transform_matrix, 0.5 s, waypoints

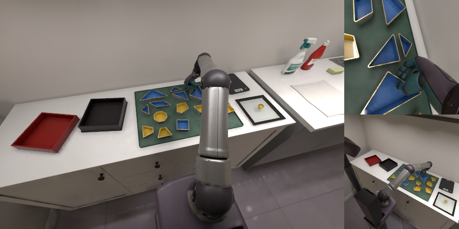R 689 -166 26, -23 -23 -95, 65 68 -33, 14, tips 15 32 124, 24 62 125, 6 61 125, -10 40 66, -21 39 60. Base. Camera 18 135 652, 62 -15 -77, -23 -97 0
matrix: -0.723 0.652 -0.227 0.689 0.691 0.684 -0.235 -0.166 0.002 -0.327 -0.945 0.026; gripper: 0.014; thumb: 0.015 0.032 0.124; index: 0.024 0.062 0.125; middle: 0.006 0.061 0.125; ring: -0.010 0.040 0.066; little: -0.021 0.039 0.060
base: 0.000 0.000 0.000

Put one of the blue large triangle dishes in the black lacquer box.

matrix: -0.723 0.653 -0.226 0.689 0.691 0.684 -0.235 -0.166 0.001 -0.326 -0.945 0.026; gripper: 0.000; thumb: 0.015 0.040 0.124; index: 0.024 0.052 0.126; middle: 0.006 0.051 0.126; ring: -0.010 0.041 0.066
